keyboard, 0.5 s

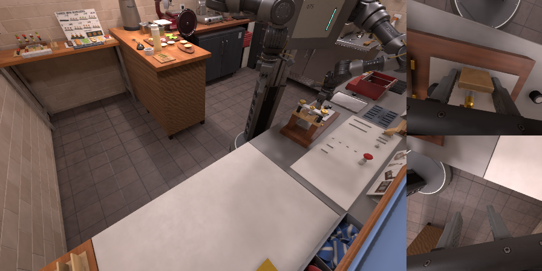R 273 398 712, 0 100 0, -35 0 -94, 42. L 759 662 924, 1 100 -1, 77 0 64, 56. Base. Camera 1580, 0 71 70, 100 0 0

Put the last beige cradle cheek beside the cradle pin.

L> d1 r41 s1
